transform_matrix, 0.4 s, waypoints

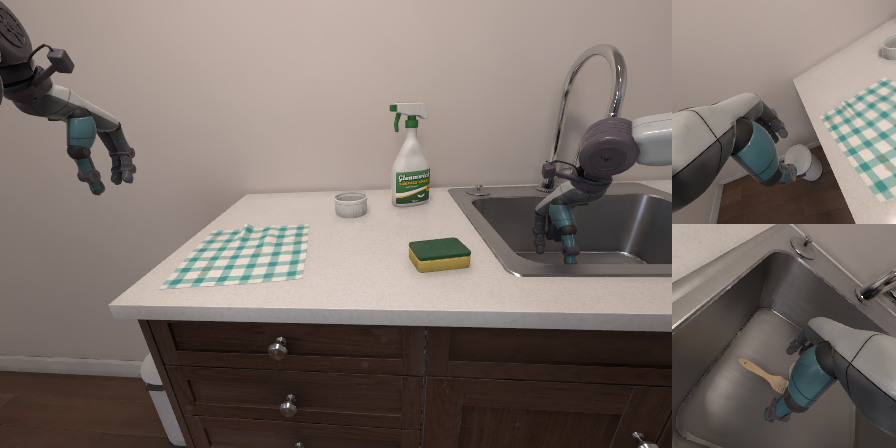R 506 -660 844, -19 18 -96, 68 -68 -26, 70, tips 22 -4 153, 21 119 155, 9 54 93. L 1029 84 1093, 1 0 -100, -78 62 0, 52, tips 22 -22 153, 30 -94 155, 6 -95 154. Camera 306 100 1210, 74 -55 -38, -62 -78 -7
right matrix: 0.703 0.684 -0.193 0.506 0.711 -0.680 0.181 -0.660 -0.007 -0.264 -0.964 0.844; gripper: 0.070; thumb: 0.022 -0.004 0.153; index: 0.021 0.119 0.155; middle: 0.009 0.054 0.093
left matrix: -0.620 -0.784 0.006 1.029 -0.784 0.620 0.003 0.084 -0.006 -0.003 -1.000 1.093; gripper: 0.052; thumb: 0.022 -0.022 0.153; index: 0.030 -0.094 0.155; middle: 0.006 -0.095 0.154

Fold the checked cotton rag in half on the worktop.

right matrix: 0.703 0.685 -0.193 0.507 0.711 -0.679 0.181 -0.660 -0.007 -0.265 -0.964 0.844; gripper: 0.084; thumb: 0.021 -0.013 0.151; index: 0.026 0.128 0.154; middle: 0.007 0.064 0.126
left matrix: -0.620 -0.784 0.006 1.029 -0.784 0.620 0.002 0.084 -0.005 -0.003 -1.000 1.093; gripper: 0.053; thumb: 0.022 -0.021 0.153
